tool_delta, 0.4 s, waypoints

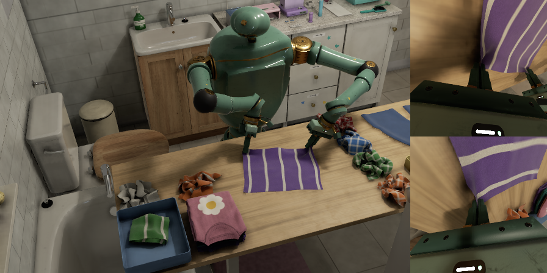R 93 1210 1434, -23 88 -41, 7 -40 -91, 2. L 371 1209 1436, -48 88 -6, -86 -48 -15, 2. Base. Camera 1243, -4 62 79, 100 7 0

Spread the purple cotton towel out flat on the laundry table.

R500482502503495498501 L482495509498499499501 B500500500
